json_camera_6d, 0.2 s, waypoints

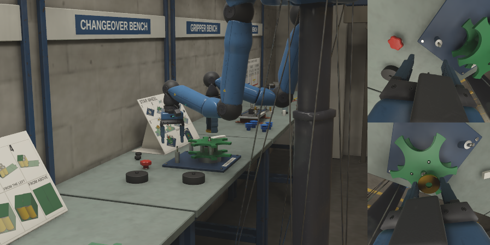R 128 29 2250, 2 98 17, -27 -16 95, 55. L -49 76 2166, 2 98 17, 99 -4 11, 72. Base. Camera 571, -1 -99 -17
{"right": {"position": [0.128, 0.029, 2.250], "rotation": [-0.963, 0.062, -0.261, -0.268, -0.163, 0.949], "gripper": 0.055}, "left": {"position": [-0.049, 0.076, 2.166], "rotation": [-0.118, -0.168, 0.979, 0.993, -0.039, 0.113], "gripper": 0.072}, "base": [0.000, 0.000, 0.000]}

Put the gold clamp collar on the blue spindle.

{"right": {"position": [0.117, 0.038, 2.237], "rotation": [-0.964, 0.057, -0.261, -0.267, -0.160, 0.950], "gripper": 0.045}, "left": {"position": [-0.052, 0.079, 2.164], "rotation": [-0.122, -0.168, 0.978, 0.992, -0.033, 0.118], "gripper": 0.072}, "base": [0.000, 0.000, 0.000]}
